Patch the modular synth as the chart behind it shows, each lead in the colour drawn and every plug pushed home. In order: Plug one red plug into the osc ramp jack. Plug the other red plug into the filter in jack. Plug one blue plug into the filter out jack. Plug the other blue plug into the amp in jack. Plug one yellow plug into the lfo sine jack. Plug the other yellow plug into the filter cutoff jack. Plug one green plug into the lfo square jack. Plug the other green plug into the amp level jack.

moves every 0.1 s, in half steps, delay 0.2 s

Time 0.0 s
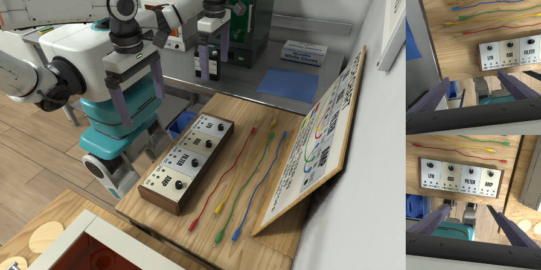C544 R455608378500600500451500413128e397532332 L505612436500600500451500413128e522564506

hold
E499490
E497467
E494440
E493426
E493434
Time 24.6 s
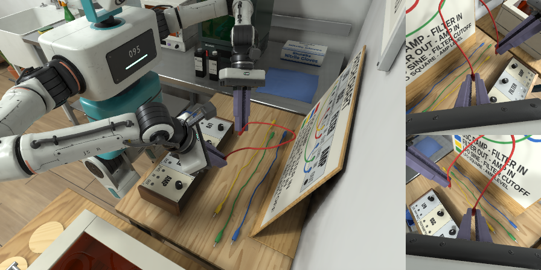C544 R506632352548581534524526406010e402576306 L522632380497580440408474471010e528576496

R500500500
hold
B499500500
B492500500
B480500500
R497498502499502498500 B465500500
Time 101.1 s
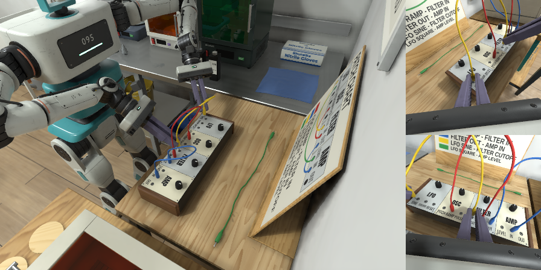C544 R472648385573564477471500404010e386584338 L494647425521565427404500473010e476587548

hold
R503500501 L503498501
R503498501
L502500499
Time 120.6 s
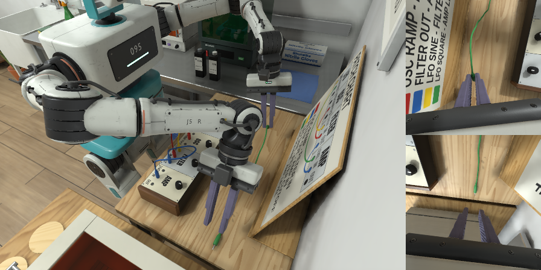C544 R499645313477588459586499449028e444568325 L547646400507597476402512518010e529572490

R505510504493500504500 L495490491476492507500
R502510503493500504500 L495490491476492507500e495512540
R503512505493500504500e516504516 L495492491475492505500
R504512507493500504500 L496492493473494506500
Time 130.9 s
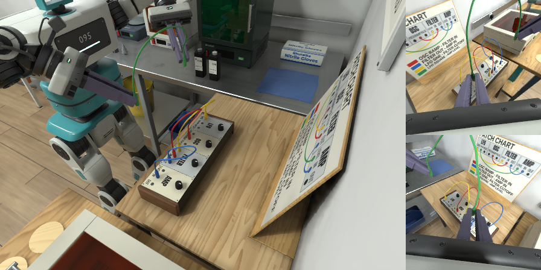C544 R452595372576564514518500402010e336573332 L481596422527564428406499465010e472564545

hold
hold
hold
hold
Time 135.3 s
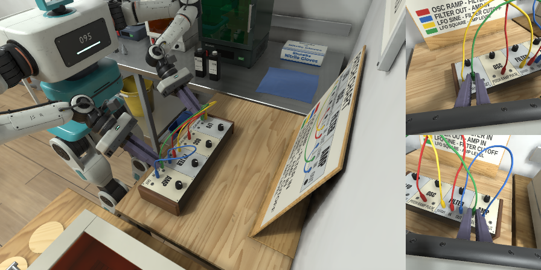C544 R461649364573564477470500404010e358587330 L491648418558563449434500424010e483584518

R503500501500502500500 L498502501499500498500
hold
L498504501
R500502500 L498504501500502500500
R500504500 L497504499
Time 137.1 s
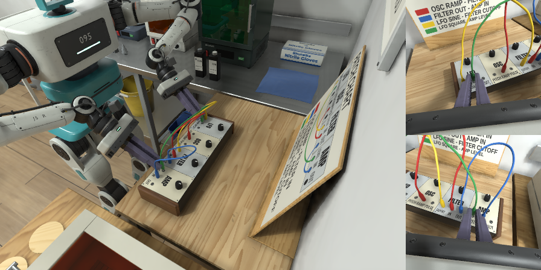C544 R461650365573564476469499405010e359588330 L491650419559562449434500425010e483586518

hold
hold
R500504500 L498506501
R500506500 L498508501
R500508500 L498510501
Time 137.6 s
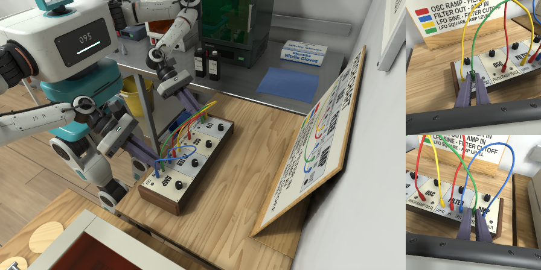C544 R461650365573564476469499405010e359588330 L491650419559562448434500425010e483586518

R500510500 L498510501
R502510499 L498512501e500500496
R502510499 L497514499
R503514501 L497516499
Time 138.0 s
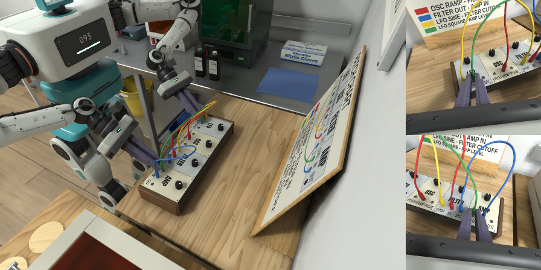C544 R461651365573564476470499405010e359588330 L491651419559562448434500425010e483587518

R503516501 L498518501
R500518500 L498520501
R500520500 L500520500
L498518501
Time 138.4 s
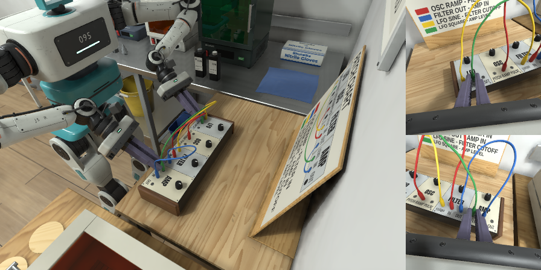C544 R461652365574563476469499405010e359589331 L491652419560561448434500425010e483587518

R499516498 L498516501502500503500
hold
hold
R500510500 L498514501
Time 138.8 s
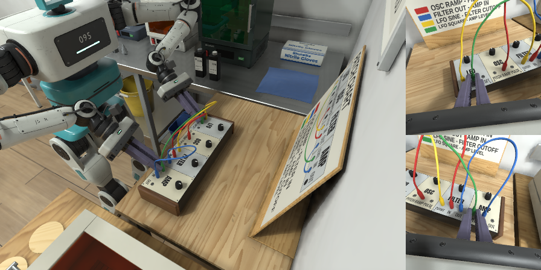C544 R461653365574563476470500405010e359590330 L491652419560561448434500425010e483588518

R498508501 L498510501
R498504501 L498508501
R497500499 L498504501
R497498499 L498502501
R499496498 L497500502
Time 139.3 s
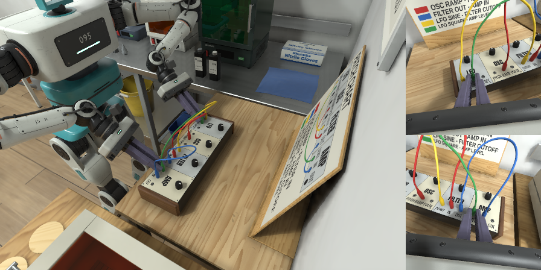C544 R461653365574563476470500405010e359589330 L491652419559561448434500425010e483588518

L497498502
hold
hold
R499496498499500498515 L497498502500500500514
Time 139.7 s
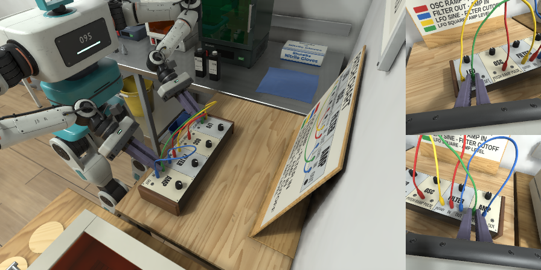C544 R461653365573565477470500405010e359589330 L491652419559562448434500425010e483587518

R499496498499500498507 L497498502500500500507
hold
L500498500
R497500499
hold
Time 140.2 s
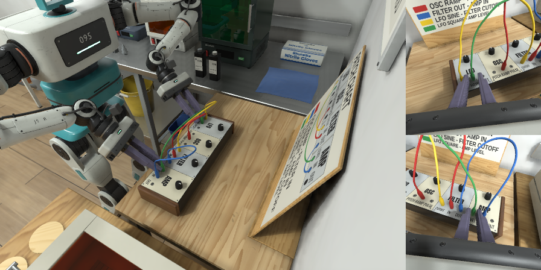C544 R461652365573564477470500405024e359589330 L491652419559562448434500425017e483587518

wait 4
R500502500
hold
R500502500
hold
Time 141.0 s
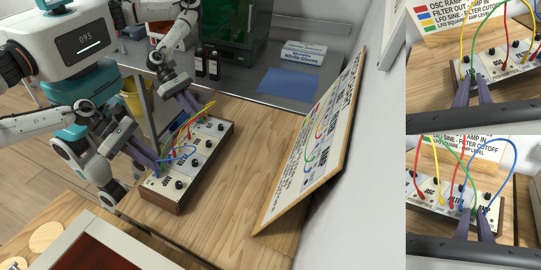C544 R461652364573564477470500405017e359589330 L491652419559562448434500425017e483587518

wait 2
R490492503e495490498 L492492507
R481484506 L484484516
R471474510 L474474524
R465470511501500502500 L469468527501500502500
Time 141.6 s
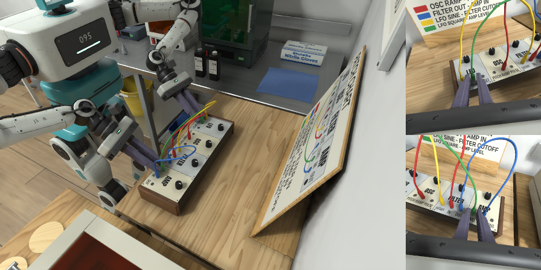C544 R460652365573564477470500405017e358588330 L490652419559562448434500425017e483587518

R459468509505500509500 L470468528505500509500e497468523
R456470511509500516540e468470500 L471476530509500516540
R452474513512500521540 L468478532512500521540
R451478514514500524540 L464478534514500524540
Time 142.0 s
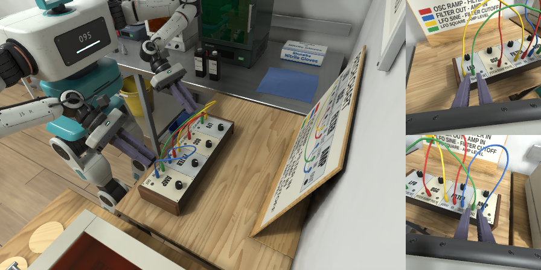C544 R452646367572566478470501405017e352586330 L484645425557565449434499425017e483582522

R451482514516500528540 L464480534516500528540
R451484511516500528540 L464482534516500528540
R455486509515500526540 L469484534515500526540
R460490507513500523540 L473488534515500522540e490476519
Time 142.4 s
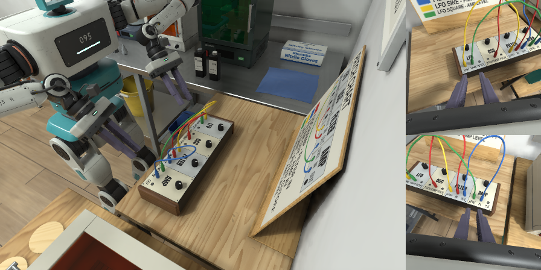C544 R442640370559579485469505405017e346579330 L477641432544578456434495425042e481575528

R471492505510500517540 L480492525512500516540
R480494505507500512540 L485494518507500512540
R489498501504500507540 L493498508504500507540
R496500500502500503540 L499500503501500502531
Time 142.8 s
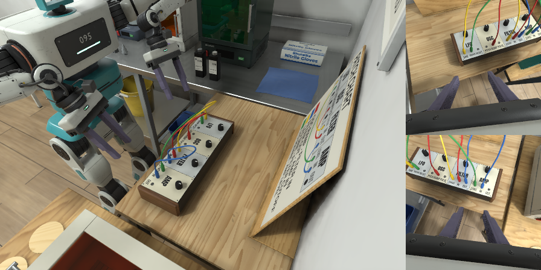C544 R433638371545589493469509405057e342577331 L470638439531588464435491424087e479571532

R500500500501502502539
hold
hold
hold
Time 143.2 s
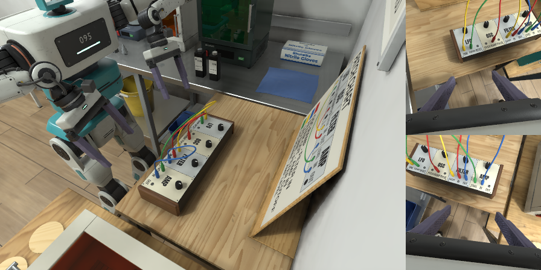C544 R432637371542591495468509406118e342577331 L470637440528589465436490424097e478571533

hold
hold
hold
hold
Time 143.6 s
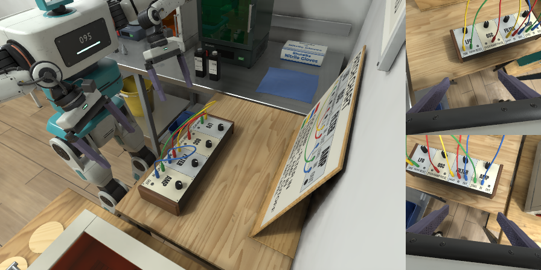C544 R432637371542591495467509406128e343577331 L470637440528589465436490424128e478571533

hold
hold
hold
hold
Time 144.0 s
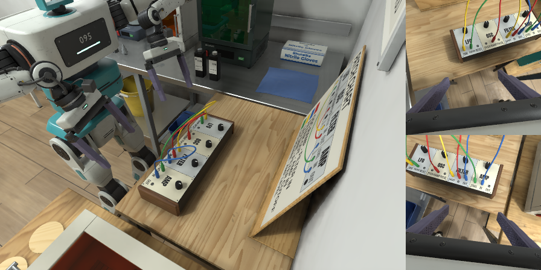C544 R432637372542591495468509406128e343577331 L470637440528589465436490424128e478571533

hold
hold
hold
hold
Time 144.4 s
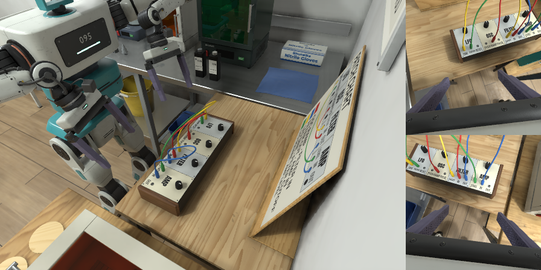C544 R432637372542591495468509406128e343577331 L470637440528589465436490424128e478571533

done
